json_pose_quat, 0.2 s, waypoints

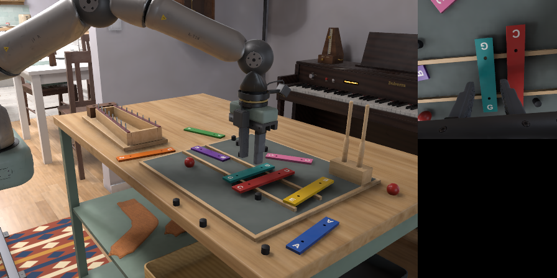R 528 -472 863, 0 1 -100, 1 -100 -1, 38. Base. Camera -37 -1078 1186, 56 76 -32, 81 -59 0
{"arm": {"position": [0.528, -0.472, 0.863], "rotation": [0.005, -1.000, -0.004, -0.001], "gripper": 0.038}, "base": [0.000, 0.000, 0.000]}

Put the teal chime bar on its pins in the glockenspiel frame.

{"arm": {"position": [0.528, -0.471, 0.851], "rotation": [0.005, -1.000, -0.004, 0.002]}}
